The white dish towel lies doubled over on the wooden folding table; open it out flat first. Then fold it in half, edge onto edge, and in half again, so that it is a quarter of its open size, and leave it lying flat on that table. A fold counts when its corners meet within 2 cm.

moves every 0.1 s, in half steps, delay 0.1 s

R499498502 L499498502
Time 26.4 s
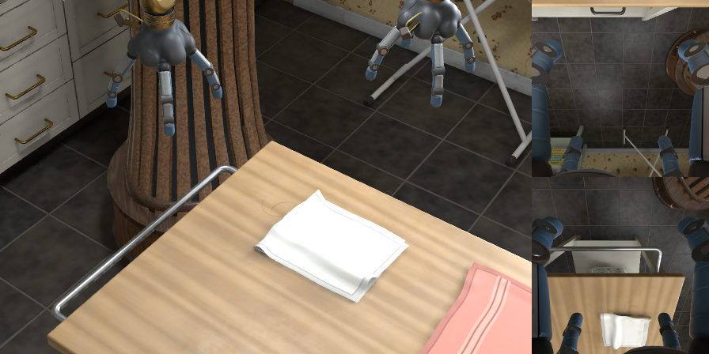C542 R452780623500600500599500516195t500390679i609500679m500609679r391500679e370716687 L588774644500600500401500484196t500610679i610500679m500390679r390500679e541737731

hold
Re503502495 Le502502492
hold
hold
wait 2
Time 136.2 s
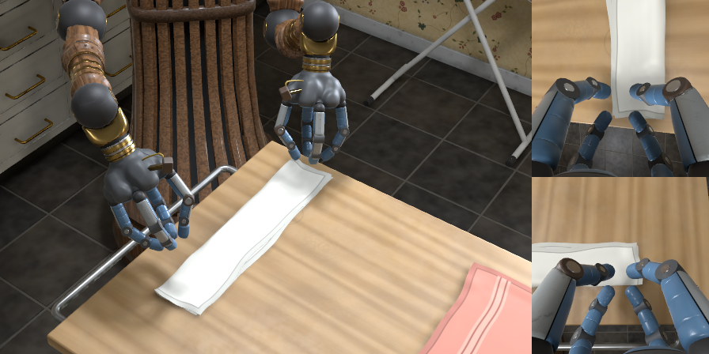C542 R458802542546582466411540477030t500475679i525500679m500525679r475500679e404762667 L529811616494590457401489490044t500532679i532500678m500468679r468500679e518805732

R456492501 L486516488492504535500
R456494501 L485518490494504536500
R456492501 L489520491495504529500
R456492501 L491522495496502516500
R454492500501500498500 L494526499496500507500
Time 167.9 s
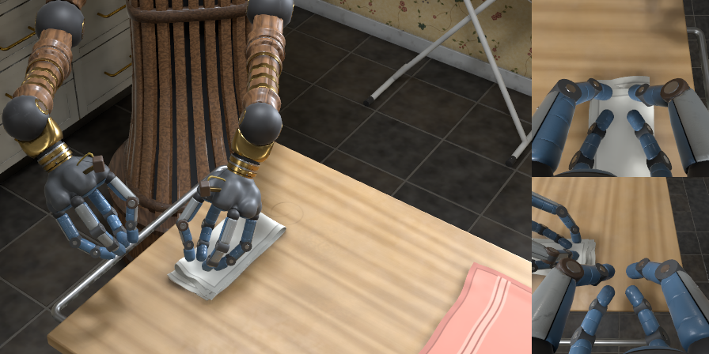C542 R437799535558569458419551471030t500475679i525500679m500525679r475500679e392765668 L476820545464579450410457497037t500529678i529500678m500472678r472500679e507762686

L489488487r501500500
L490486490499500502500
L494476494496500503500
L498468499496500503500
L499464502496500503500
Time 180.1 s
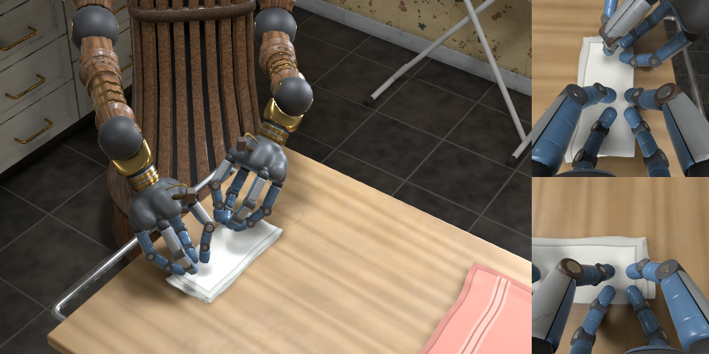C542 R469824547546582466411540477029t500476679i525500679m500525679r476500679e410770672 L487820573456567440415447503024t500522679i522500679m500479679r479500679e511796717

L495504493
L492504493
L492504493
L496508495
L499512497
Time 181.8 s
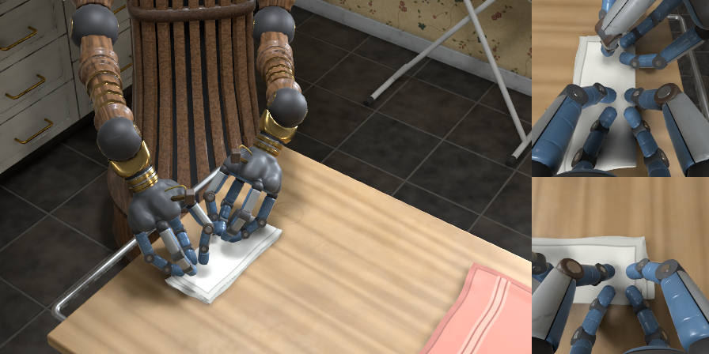C542 R468824546546582466411540477029t500476679i525500679m500524678r476500679e410769671 L485825569456567440415447503022t500522679i522500679m501480678r480501678e510794715

R495498497 Lm496494503r495496503
R497500501 Lr494496503
Lm496493503
hold
L501508503
Rm501502501
Lr494497502
R499490502m501503501 Lm496493503
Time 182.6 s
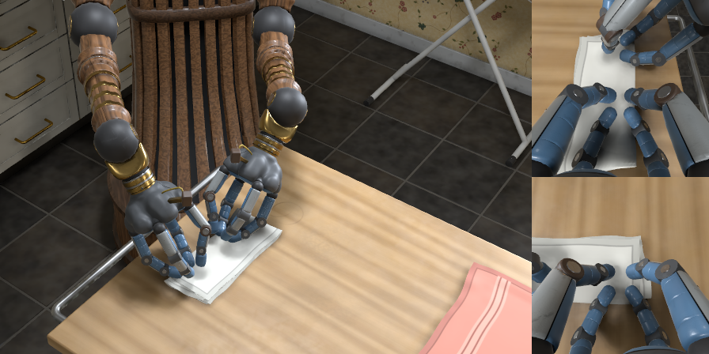C542 R467824545546582466411540477029t500476679i525500679m500524678r476500679e410768670 L485825569456567440415447503023t500522679i522500679m500479678r479500679e510794715

R499474502
R500462500m500501501 Lr493496503
R499458502m500499500 Lm496492504
R485458498498500499500e484490491
R462462490494502494500
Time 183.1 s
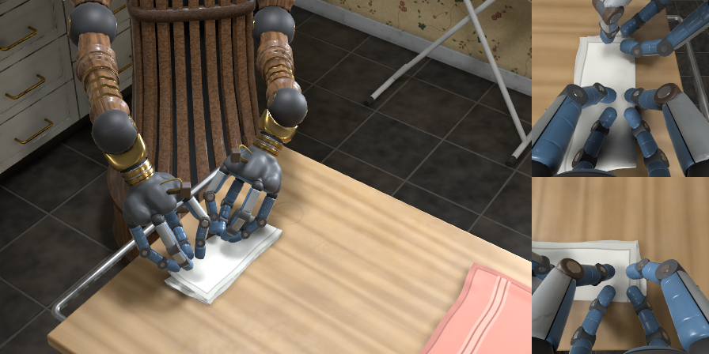C542 R467817545546582466411540477031t500476679i525500679m500526680r476500679e409767670 L485824569456567440415447503023t500522679i522500679m500479679r479500678e510794715

R443462487494504490500 Lm497492503
R439464487494506490500
R438464484492506489500
R440464485492504489500
R438462484491504491500 Lm497491503
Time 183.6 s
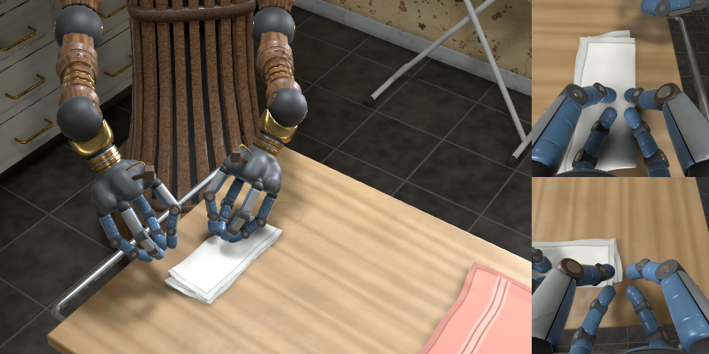C542 R453807541551576459414546478030t500476679i525500679m500526679r476500679e400770672 L485824569456567440415447503024t500522679i522500679m500479679r478500679e510794715

R440462485491506491500
R451472489495504493500
R479488497497502496500
hold
hold
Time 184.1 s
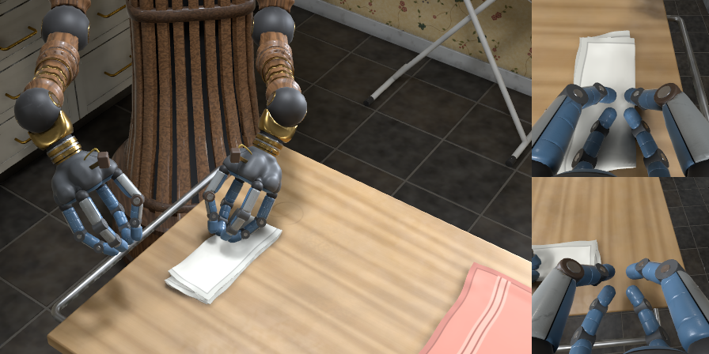C542 R439799537555569453417551479030t500476679i525500679m500526679r476500679e394771672 L484824569456567440415447503024t500522679i522500679m500478679r478499679e510794715

Lr493497503
hold
R502498501
R503498502
R503498502
Lr493498504
Lm498492504
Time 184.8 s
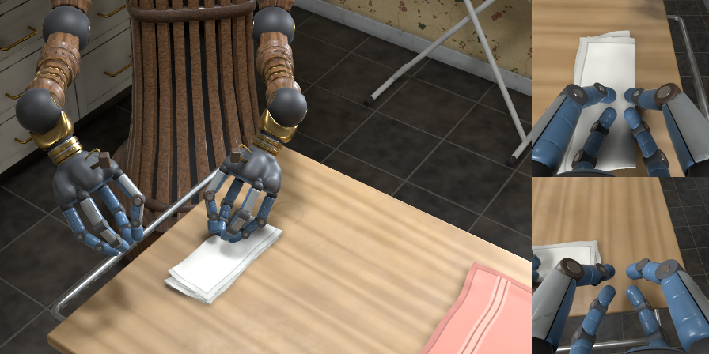C542 R439799537554569453417551479030t500476679i525500679m500526679r476500679e394771672 L485824569456567440415447503024t500522679i522500679m500478679r478500679e510794715

hold
L501508503r493498503
L501494503
L501480503
L501468503
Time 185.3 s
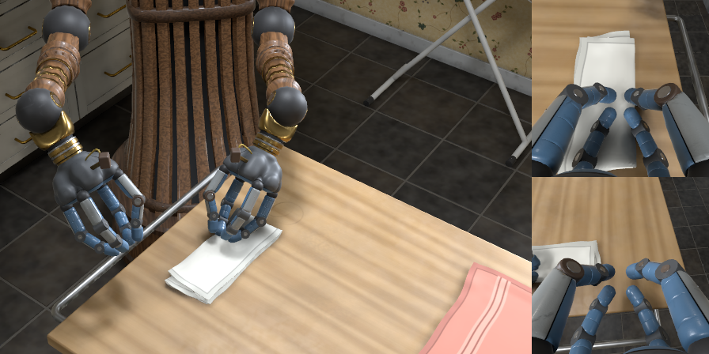C542 R439800537554570453417551479030t500476679i525500679m500526679r476500679e394771672 L485824569456567440415447503026t500522679i522500679m499477680r477499680e510794715

L503462506m500500499r502501498
L513466518m502505497r505502497
L523476533m502506497r505502497
R503498504 L533484543m501505498
L538490551500500500500
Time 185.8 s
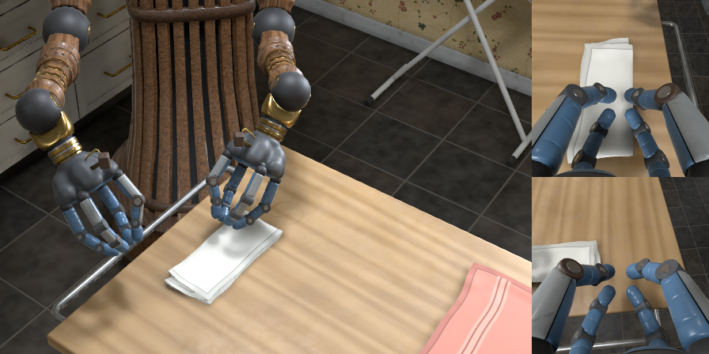C542 R439799537554569453417551479030t500476679i525500679m500526679r476500679e394771673 L487816573456567440415447503027t500522679i522500679m499475680r476500679e510796716

L541492555r501500500
L538492551
L524494531
hold
L502500501
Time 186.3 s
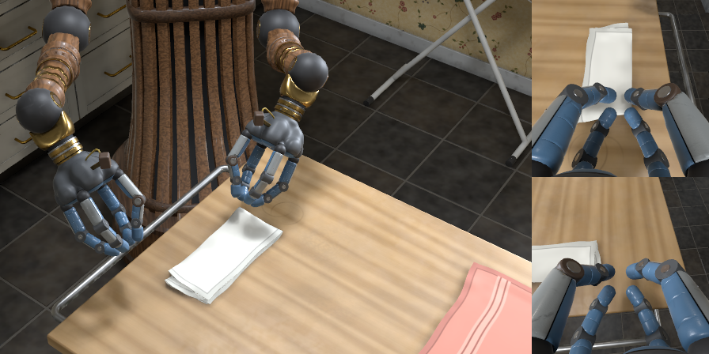C542 R439799537554570453417551479030t500476679i525500679m500526679r476500679e394771673 L496813585456567439415447503024t500522679i522500679m500478679r478500679e514802725

hold
hold
hold
L503498504
L504498505
